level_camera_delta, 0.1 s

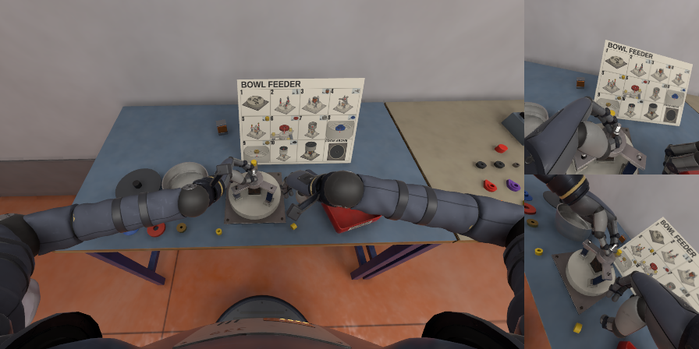R 90 562 307, 0 100 1, -52 -1 86, 31, tips 15 24 124, 24 70 125, 6 70 125, -10 41 61, -22 40 55. L -30 545 385, 74 63 23, 28 2 -96, 9, tips 16 -31 124, 24 -54 125, 8 -55 124, -10 -42 56, -22 -42 51. Base. Head 0 55. Camera 679, 0 82 58, 100 0 0

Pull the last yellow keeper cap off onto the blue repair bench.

R479461527499486500501t500500500i500499500m500500500r500498504l500499504 L500515499497500501491t502477491i497511495m498510496r500500500l501501501 B500500500
